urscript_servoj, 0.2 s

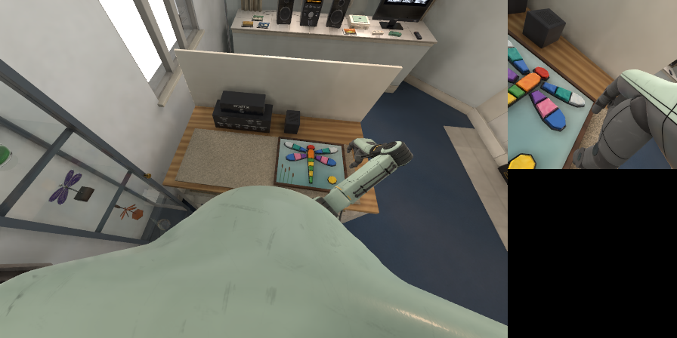R joints 49 32 78 28 -84 -47, 589 -418 150, 1 -1 -100, 100 2 1, 45, tips 19 12 149, 19 100 150, 8 54 88, -13 48 79. Torso joints 685. Camera 94 8 867, 47 5 -88, 12 -99 0
servoj([0.8511, 0.5659, 1.3547, 0.4847, -1.4707, -0.8126])
rq_move(155)
set_thumb([0.019, 0.012, 0.149])
set_index([0.019, 0.100, 0.150])
set_middle([0.008, 0.054, 0.088])
set_ring([-0.013, 0.048, 0.079])
set_torso([0.685])

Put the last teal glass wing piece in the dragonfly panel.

servoj([0.9025, 0.5547, 1.4227, 0.4792, -1.5320, -0.7809])
rq_move(152)
set_thumb([0.019, 0.011, 0.149])
set_index([0.019, 0.101, 0.150])
set_middle([0.008, 0.053, 0.089])
